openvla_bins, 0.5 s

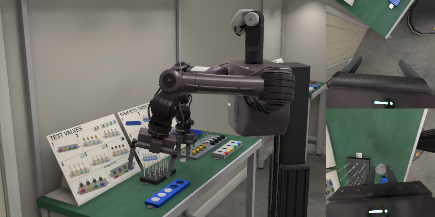R 92 223 1846, 2 97 23, 93 7 -37, 31. L -42 185 1244, -22 92 33, 97 23 3, 110. Base. Camera 1519, -2 -97 -22

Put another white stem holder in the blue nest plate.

101 153 43 129 145 133 0 128 128 128 128 128 128 255 128 128 128
